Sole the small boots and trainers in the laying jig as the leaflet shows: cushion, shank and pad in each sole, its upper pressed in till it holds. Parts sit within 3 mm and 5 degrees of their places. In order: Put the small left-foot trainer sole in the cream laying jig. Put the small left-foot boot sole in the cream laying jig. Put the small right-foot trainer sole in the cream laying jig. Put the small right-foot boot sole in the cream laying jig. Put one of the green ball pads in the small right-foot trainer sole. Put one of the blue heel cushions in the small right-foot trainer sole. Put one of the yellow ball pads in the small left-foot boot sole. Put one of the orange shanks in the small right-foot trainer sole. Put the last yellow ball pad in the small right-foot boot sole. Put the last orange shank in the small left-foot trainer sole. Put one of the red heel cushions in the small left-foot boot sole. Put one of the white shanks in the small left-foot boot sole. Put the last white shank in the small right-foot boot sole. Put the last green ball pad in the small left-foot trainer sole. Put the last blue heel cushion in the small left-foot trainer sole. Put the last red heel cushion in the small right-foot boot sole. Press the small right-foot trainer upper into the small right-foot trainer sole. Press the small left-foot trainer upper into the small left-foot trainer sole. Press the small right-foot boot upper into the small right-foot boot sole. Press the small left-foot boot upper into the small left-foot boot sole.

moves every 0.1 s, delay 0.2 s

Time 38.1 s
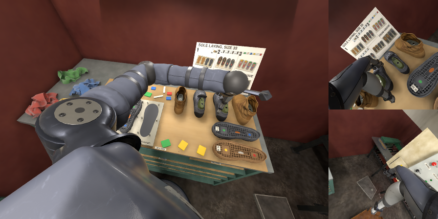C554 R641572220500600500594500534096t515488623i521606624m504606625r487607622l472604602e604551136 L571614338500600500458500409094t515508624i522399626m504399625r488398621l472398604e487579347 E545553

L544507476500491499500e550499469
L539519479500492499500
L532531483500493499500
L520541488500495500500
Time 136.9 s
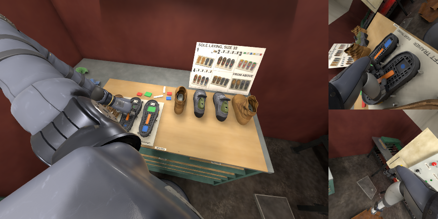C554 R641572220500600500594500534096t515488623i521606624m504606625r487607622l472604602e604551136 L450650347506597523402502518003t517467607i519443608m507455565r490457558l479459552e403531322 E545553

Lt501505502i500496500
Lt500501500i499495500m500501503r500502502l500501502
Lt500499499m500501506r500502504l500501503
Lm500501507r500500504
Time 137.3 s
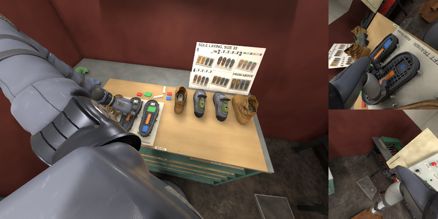C554 R641572221500600500594500534096t515488623i521606624m504606625r487607622l472604602e604551136 L450650347506597523402502518008t518471608i518439608m507456566r490458558l479460553e403531322 E545553

Lt500499499m500500505r500500504
L500497500r500499503l500500502
L500495500m500500502r500500502
L500493500i500501499r500500502l500500502
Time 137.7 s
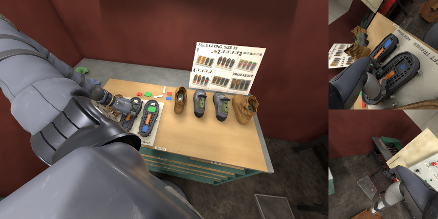C554 R641572220500600500594500534096t515488623i521606624m504606625r487607622l472604602e604551136 L450650347506597523402502518007t518469607i518437608m507457572r490459563l478460556e403530322 E545553

L500492500l500500502
L500495500r500501501
L500498500r500501501l501500502
hold
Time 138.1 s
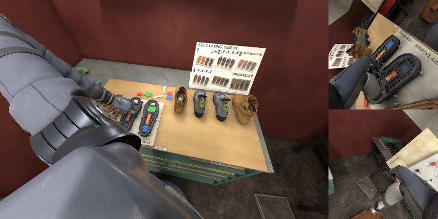C554 R641572221500600500594500534096t515488623i521606624m504606625r487607622l472604602e604551136 L450647347506597523402502518007t518469607i518438608m507457574r490459565l478461558e403528322 E545553

hold
L500491500
L500481500
L500469500
L500460499
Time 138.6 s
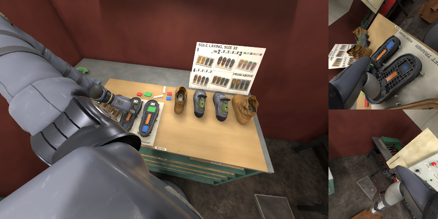C554 R641572220500600500594500534096t515488623i521606624m504606625r487607622l472604602e604551136 L450646347506597523402502518006t518469606i518438608m507457574r490460566l479461560e403526321 E545553

L500455499
L501454500
L501452501
L500452501
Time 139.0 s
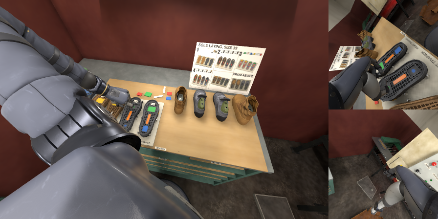C554 R641572221500600500594500534096t515488623i521606624m504606625r487607622l472604602e604551136 L450626347506597523402502518006t518469606i518438608m507457574r490460566l479461560e410506312 E545553

L500455500
L500460499
L500469500
L500479501e504491484
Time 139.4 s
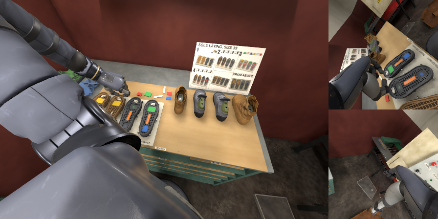C554 R641572221500600500594500534096t515488623i521606624m504606625r487607622l472604602e604551136 L450606347506597523402501518006t518469606i518438608m507457574r490460566l479461560e419491301 E545553

L499490501e497498489
L498497501e497500496
hold
hold
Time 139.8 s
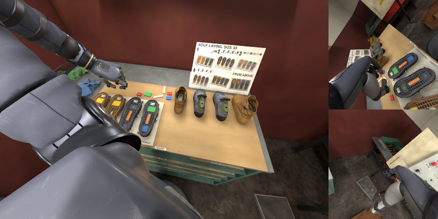C554 R641572221500600500594500534096t515488623i521606624m504606625r487607622l472604602e604551137 L450598347506597523402502518006t518469606i518438608m507457574r490460566l479461560e420488297 E545553

hold
hold
L501500500
L501500500
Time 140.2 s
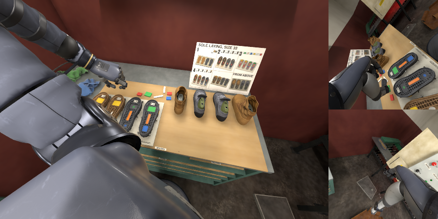C554 R641572221500600500594500534096t515488623i521606624m504606625r487607622l472604602e604551136 L450598347506597523402502518006t518469606i518438608m507457574r490460566l479461560e419488297 E545553

hold
hold
hold
L502500504501500500500
L504501511504500500500
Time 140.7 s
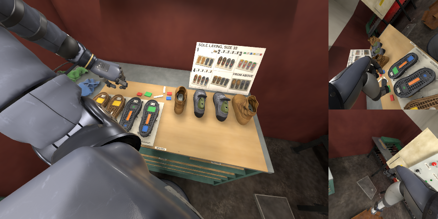C554 R641572220500600500594500534096t515488623i521606624m504606625r487607622l472604602e604551136 L450598347506597523402502518006t518469606i518438608m507457574r490460566l479461560e420488297 E545553

L506502519507501501500
L510502526510501501500e497506510
L513502533512501501500e497507512
L516501539515500501500e495511514
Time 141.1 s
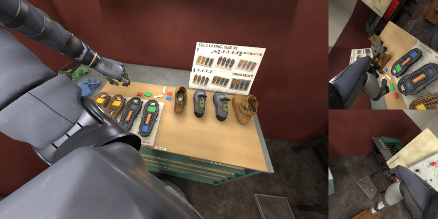C554 R641572221500600500594500534096t515488623i521606624m504606625r487607622l472604602e604551136 L453598356505594532402499519006t518469606i518438608m507457574r490460566l479461560e418491300 E545553

L518498545517499501500e493513514
L520496548519499502500e492516516
L522493551520498502500e491518518
L523490552520496502500e491521519
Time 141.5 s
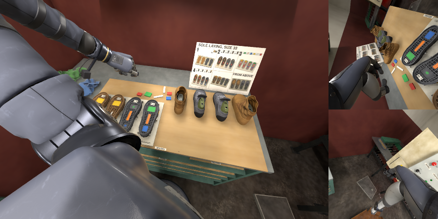C554 R641572221500600500594500534096t515488623i521606624m504606625r487607622l472604602e604551136 L461597376503584554402492517006t518469606i518438608m507457574r490460566l479461560e416496307 E545553

L523487552519494503500e490524519
L521484551517492503500e490527520
L518482547515490503500e490530520
L515483542512489503500e490533520
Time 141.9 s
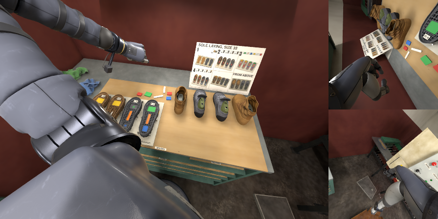C554 R641572220500600500594500534096t515488623i521606624m504606625r487607622l472604602e604551136 L470591400494566575401485505006t518469606i518438608m507457574r490460566l479461560e413506316 E545553

L511485535508488504500e491536520
L506487529503486504500e491539519
L501491521498486503500e492541517
L498496512493488502500e494541515
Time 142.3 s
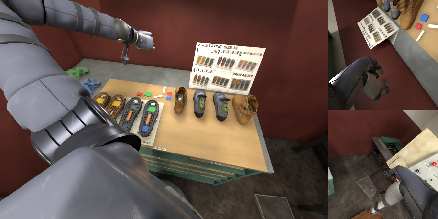C554 R641572221500600500594500534096t515488623i521606624m504606625r487607622l472604602e604551136 L475585415478556580403480487006t518469606i518438608m507457574r490460566l479461560e411516323 E545553

L496500504489489502500e497540514
L493504497484492501500e499539512
L491507490481495500500e499539509
L491509483479498499500e500539507
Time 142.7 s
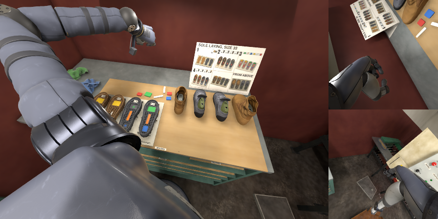C554 R641572220500600500594500534096t515488623i521606624m504606625r487607622l472604602e604551136 L473585419463565566407474473006t518469606i518438608m507457574r490460566l479461560e409533330 E545553

L491509478478502497500e501537506
Re501501501 L490509475477505496500e501536502
L490506473478508495500e502533501
L489507471479510493500e502531499
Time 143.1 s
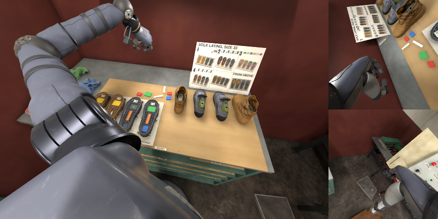C554 R641572221500600500594500534096t515488623i521606624m504606625r487607622l472604602e604551136 L469588410465584541406470483006t518469606i518438608m507457574r490460566l479461560e409550333 E545553

L489504472481511492500
L488503474483511492500
L488503476486511492500
L489502478489511492500
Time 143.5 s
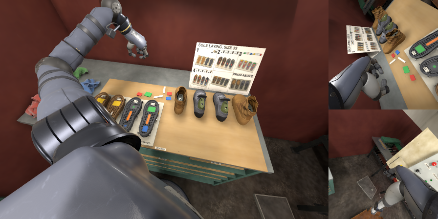C554 R641573220500600500594500534096t515488623i521606624m504606625r487607622l472604602e604551136 L465592397481596518402479507006t518469606i518438608m507457574r490460566l479461560e410566333 E545553

L490501482491510493500
L491500486492508494500
L493500489494506495500
L495501492497504496500
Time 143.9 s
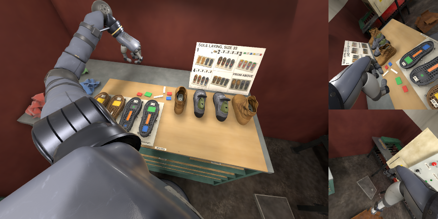C554 R641573220500600500594500534096t515488623i521606624m504606625r487607622l472604602e604551136 L461593387495600505403494525006t518469606i518438608m507457574r490460566l479461560e411575331 E545553

L498501496498502498500
hold
hold
L500509502t500501500i500499500
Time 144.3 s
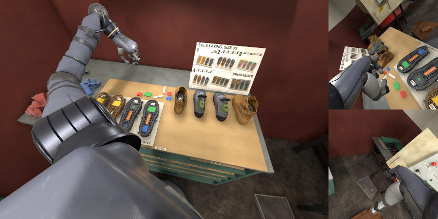C554 R641572220500600500594500534096t515488623i521606624m504606625r487607622l472604602e604551136 L459593384501600500405501530006t518469606i518438608m507457574r490460566l479461560e411578330 E545553

L499520505t500504500i500496500e495498496
L499532507e491493495
L498540508t499504500i499496500e494499495
L498546510t499504500i499496500
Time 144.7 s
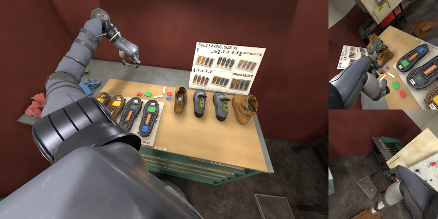C554 R641573221500600500594500534096t515488623i521606624m504606625r487607622l472604602e604551136 L459599386500600500405500530010t518471606i518435608m507457574r490460566l479461560e410578329 E545553

L498549511t499504500i499496500
L498548511t500505500i500495500
L497548511t500504500i500496500
L497549511t499505500i499495500
